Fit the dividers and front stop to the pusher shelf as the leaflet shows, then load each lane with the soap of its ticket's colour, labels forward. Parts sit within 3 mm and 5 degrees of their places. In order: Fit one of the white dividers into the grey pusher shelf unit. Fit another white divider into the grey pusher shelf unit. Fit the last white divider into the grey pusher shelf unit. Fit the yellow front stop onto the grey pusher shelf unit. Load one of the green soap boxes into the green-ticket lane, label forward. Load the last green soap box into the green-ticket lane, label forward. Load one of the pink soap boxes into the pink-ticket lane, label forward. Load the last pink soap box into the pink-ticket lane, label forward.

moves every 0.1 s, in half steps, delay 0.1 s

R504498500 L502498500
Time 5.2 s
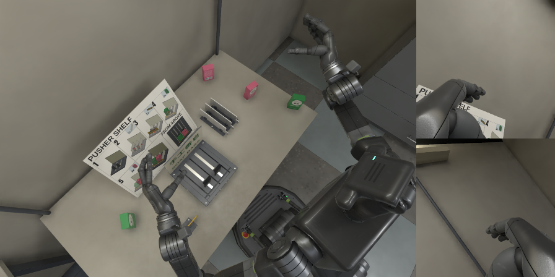C568 R577633387413507549545467583096t515488623i521606624m504606625r487607622l472604602e641702375 L474664290526515595585543470096t515512623i521394624m504394625r487393622l472396602e503730194

hold
Ri501500500r500489501l500498501
Ri502500500m501500500r500458494l502476507
Rm502500500r502436467l506446496
Rr503448447l507438468
Ri501500500r502476454l504461454
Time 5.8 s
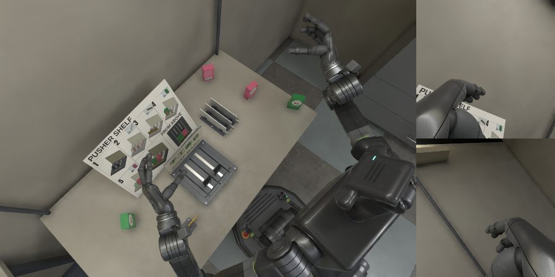C568 R577633387413507550545467583096t515488623i523605624m505606625r488565615l474579609e641702375 L474664290526515595585543470096t515512623i521394624m504394625r487393622l472396602e503730194

Rr501496475l502487462
Rr500500493l500501483
hold
Rr500500498 B495500506
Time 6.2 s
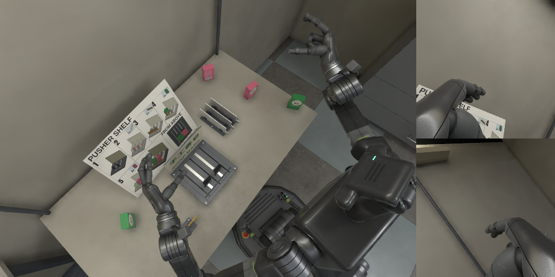C568 R577633387413507550545467583096t515488623i524605624m506606625r490540568l478539562e641702375 L474664290526515595585543470096t515512623i521394624m504394625r487393622l472396602e503730194

Rl501500499 B483501521
B468501539
B458500552
B457500552
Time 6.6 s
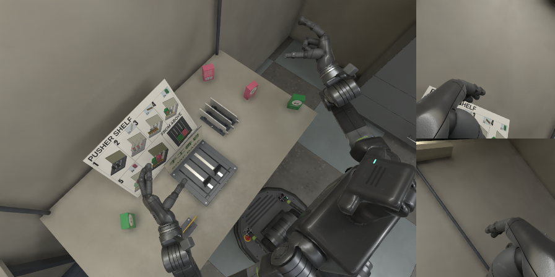C568 R572634381411507545540467586096t515488623i524605624m506606625r490540566l479539560e638701371 L475664278521515597587543474096t515512623i521394624m504394625r487393622l472396602e511730182

B464500543
B480501523
hold
hold
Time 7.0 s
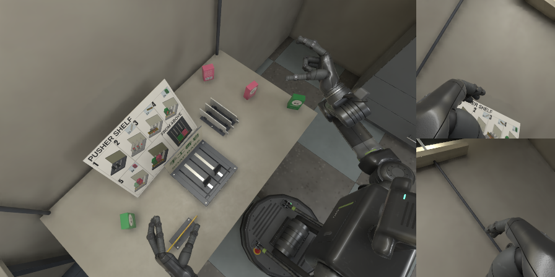C568 R569632361406506534530466589096t515488623i524605624m506606625r490540566l479539560e633702362 L484663247509514599589544485096t515512623i521394624m504394625r487393622l472396602e529730159

hold
L506494496
hold
hold
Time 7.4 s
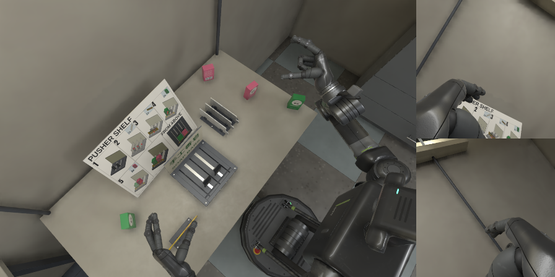C568 R567633364406507534530467589096t515488623i524605624m506606625r490540566l479539560e633702362 L482664250509515598589543485096t515512623i521394624m504394625r487393622l472396602e528730160

hold
hold
hold
hold
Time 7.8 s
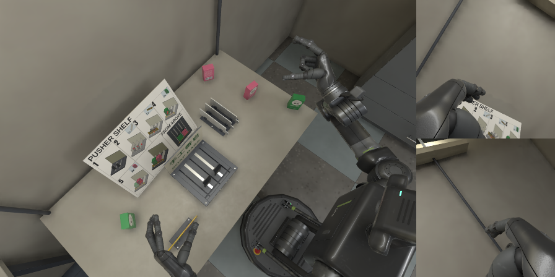C568 R567633363406507534530467589096t515488623i524605624m506606625r490540566l479539560e633702362 L483664249509515598589543485096t515512623i521394624m504394625r487393622l472396602e528730160

hold
R496510500508494496500t500504501i500493501m500496500
R486524502514488490500t500509501i500488501m500491500
R478538506522482484500t500511501i500486501m500488500
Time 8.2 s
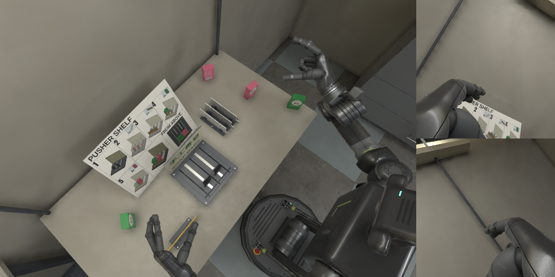C568 R567634363406507532527464589096t515490624i524601625m506604625r490540566l479539560e634702362 L483664249509515598589543485096t515512623i521394624m504394625r487393622l472396602e528730160

R476542506526480480500t500513500i500488500m500488500
R472546506530478478500t500512500i500489500m500488500
R470546504530476478500t500513500i500489500m500488500
R470546504530476480500t500514500i500489500m500488500e572516502
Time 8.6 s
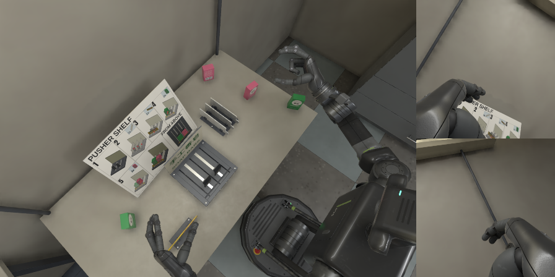C568 R561642364404516521510446584067t515505624i524585626m506589625r490540566l479539560e644709363 L483664249509515598589543485096t515512623i521394624m504394625r487393622l472396602e528730160

R472546504528476480500t500513500i500488500m500488500
R470546504528476480500t500511500i500488500m500488500
R470546504530476478500t500509500i500487500m500488500
R468546504530476478500t500509500i500492500m500488500
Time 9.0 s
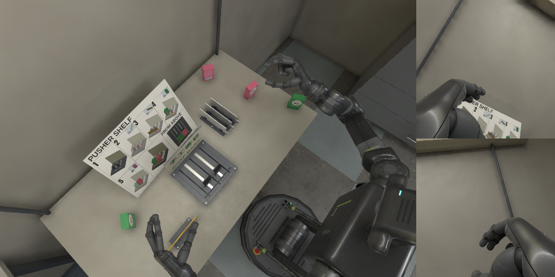C568 R555652364404526510489432572038t515520624i524571626m506574625r490540566l479539560e656711363 L483664249509515598589543485096t515512623i521394624m504394625r487393622l472396602e528730160

R470546504530476478500t500509500i500494500m501493500
R470544504528476480500t500508500i500496500m500495500
R468544504530476480500t500504500m500496500
R468546504530476480500t500500499m500499500
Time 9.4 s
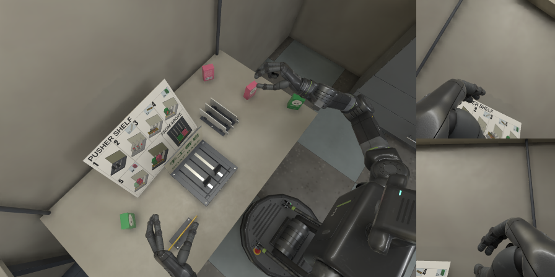C568 R549661364408538502469422554019t515530624i524563626m506564625r490540566l479539560e664708363 L483664249509515598589543485096t515512623i521394624m504394625r487393622l472396602e528730160

R468546502530478478500t500505499i500497499m500496499r500501499l500500499
R468544502528478478500t500501500i500500499m500499500r500501500
R468544502528478478500i500501500
R468544502528476480500
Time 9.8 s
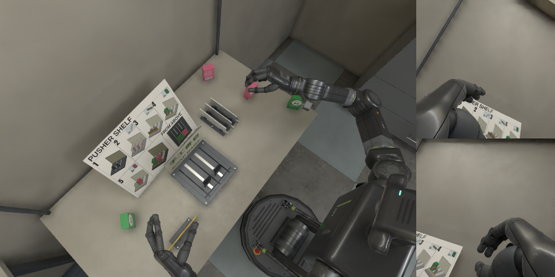C568 R542671365414551497451420533014t515532624i524560625m506561625r490541566l479539559e666701365 L483664249509515598589543485096t515512623i521394624m504394625r487393622l472396602e528730160

R468546502530476480500
R468544504530478480500
R468544502530478478500
R468542502528478478500
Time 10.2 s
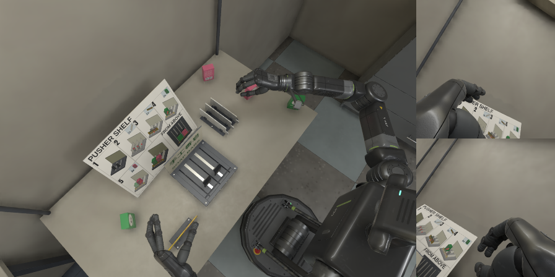C568 R536681366423563496437423509015t515532624i524562626m506561625r490541566l479539559e664690366 L483664249509515598589543485096t515512623i521394624m504394625r487393622l472396602e528730160

R468544500530476478500
R468544498530476480500
R466546498530476478500
R466546498530476478500
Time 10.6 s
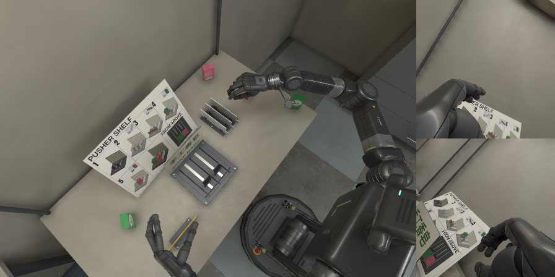C568 R530690366433574498427434485015t515532624i524562626m506561625r490541566l479539559e655690367 L483664249509515598589543485096t515512623i521394624m504394625r487393622l472396602e528730160

R466546500530476478500
R468546498530476480500
R468544500530478480500e438490490
R468546498530478478500e436486488
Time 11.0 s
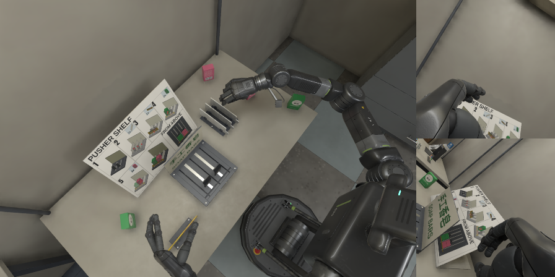C568 R523699366444583503423450462015t515532624i524562626m506561625r490541566l479539559e643691366 L483664249509515598589543485096t515512623i521394624m504394625r487393622l472396602e528730160

R468544500530478478500e434486484
R468548498530478478500e430490482
R466546500530478480500e430488478
R466548498530476478500
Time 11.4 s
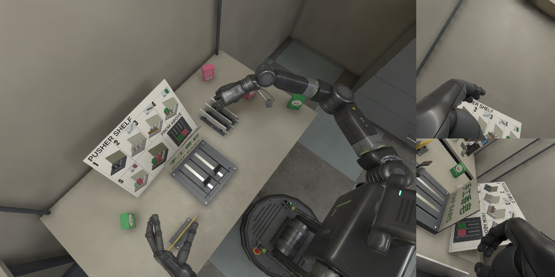C568 R517709366456589513424470442015t515532624i524562626m506561625r490541566l479539559e631689363 L483664249509515598589543485096t515512623i521394624m504394625r487393622l472396602e528730160

R466546498530476480500
R468550498530478480500
R472556498528480480500
R482558500518486486500
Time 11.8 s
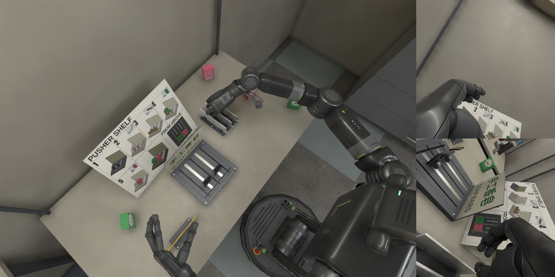C568 R511719367465591524431493428015t515532624i524562626m506561625r490541566l479539559e617687358 L483664249509515598589543485096t515512623i521394624m504394625r487393622l472396602e528730160

R492558500510492492500
R500540502
hold
R502500500
